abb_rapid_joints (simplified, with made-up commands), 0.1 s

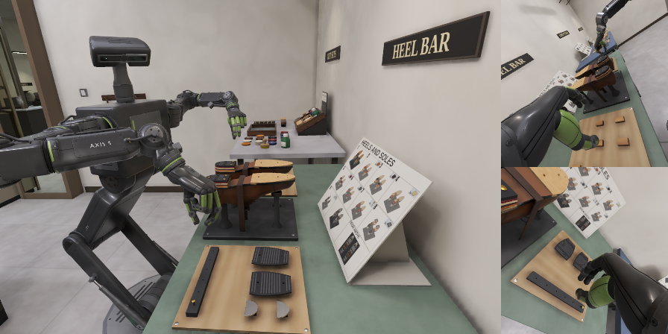R joints 98 72 -96 123 61 -68 41, 462 -296 959, 4 -18 -98, 97 23 0, 14, tips 15 33 124, 23 61 125, 6 61 125, -10 40 66, -21 39 60. L joints 74 111 -69 126 143 -52 -57, 314 317 1032, 19 -29 -94, -51 79 -34, 67, tips 15 -6 124, 24 -88 126, 7 -87 126, -10 -41 66, -22 -39 59. Torso joints 380. Base. Camera 771 -802 1285, -31 89 -32, 95 32 -4
T_ROB_R: MoveAbsJ [98.3,71.9,-96.1,123.3,61.1,-67.7,41.1], v10, fine, tool0;
T_ROB_R: g_MoveTo 13.8;
T_ROB_R: Set_thumb [15.0,32.6,124.2];
T_ROB_R: Set_index [23.4,61.3,125.4];
T_ROB_R: Set_middle [6.2,61.4,125.0];
T_ROB_R: Set_ring [-9.6,40.1,65.9];
T_ROB_R: Set_little [-21.4,39.3,59.5];
T_ROB_L: MoveAbsJ [74.1,111.1,-69.4,125.5,142.6,-51.9,-57.0], v10, fine, tool0;
T_ROB_L: g_MoveTo 66.5;
T_ROB_L: Set_thumb [15.1,-6.0,124.3];
T_ROB_L: Set_index [23.7,-87.6,125.7];
T_ROB_L: Set_middle [6.9,-87.4,125.7];
T_ROB_L: Set_ring [-9.7,-40.7,65.8];
T_ROB_L: Set_little [-21.7,-39.4,59.1];
Set_torso [379.6];
Set_base [0.0,0.0,0.0];

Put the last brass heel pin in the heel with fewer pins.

T_ROB_R: MoveAbsJ [94.1,76.4,-97.4,118.5,59.9,-60.0,34.2], v400, fine, tool0;
T_ROB_R: Set_thumb [15.0,32.7,124.2];
T_ROB_R: Set_index [23.4,61.1,125.4];
T_ROB_R: Set_middle [6.2,61.5,124.9];
T_ROB_R: Set_ring [-9.6,40.2,65.4];
T_ROB_R: Set_little [-21.2,39.4,59.6];
T_ROB_L: MoveAbsJ [74.0,111.1,-69.4,125.5,142.5,-51.9,-57.0], v10, fine, tool0;
T_ROB_L: Set_thumb [15.2,-6.5,124.3];
T_ROB_L: Set_index [23.7,-87.8,125.7];
T_ROB_L: Set_middle [6.8,-87.6,125.7];
T_ROB_L: Set_ring [-9.7,-40.8,65.6];
T_ROB_L: Set_little [-21.4,-39.5,58.5];
Set_base [-0.1,0.1,0.0];
